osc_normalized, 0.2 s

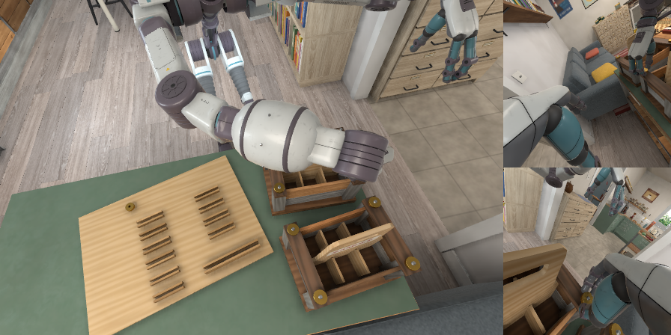R 869 196 911, -1 0 -100, -22 98 0, 20, tips 22 38 152, 33 79 153, 8 78 153. L 680 498 1046, 0 1 -100, -100 -1 0, 119, tips 21 14 152, 30 -130 154, 6 -130 154. Camera 1088 -154 1523, -49 11 -86, 34 94 -7

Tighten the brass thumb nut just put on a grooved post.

[-0.011, 0.007, 0.003, 0.004, 0.005, -0.341, 0.91, 0.002, 0.019, -0.010, -0.002, -0.028, -0.009, -0.003, -0.023, -0.010, -0.001, 0.002, 0.000, 0.000, 0.000, 0.001, -1.00, 0.000, 0.000, 0.000, 0.000, 0.000, 0.000, 0.000, 0.000, 0.000]
